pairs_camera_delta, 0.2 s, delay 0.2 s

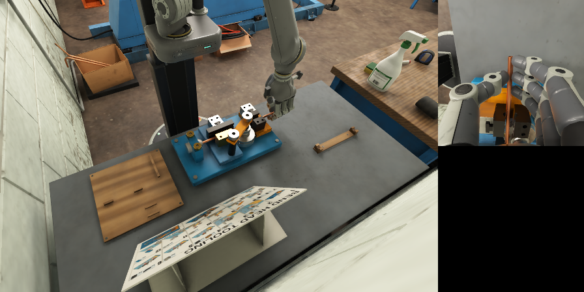R 229 -145 918, 6 55 84, 49 71 -50, 3, tips 0 -15 175, 30 9 177, 0 11 178, -30 11 178. Base. Camera 729, 2 -59 -81

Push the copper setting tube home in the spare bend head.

position x=+13 y=-8 z=-5 rotation rx=+0.0 ry=+0.8 rz=+1.1 grip=-3 thumb thumb_x=+0 thumb_y=+24 thumb_z=-12 index index_x=+0 index_y=-11 index_z=-5 middle middle_x=+0 middle_y=-14 middle_z=-6 ring ring_x=+0 ring_y=-14 ring_z=-6 | base forward=+0 left=+0 turn_left=+0.0
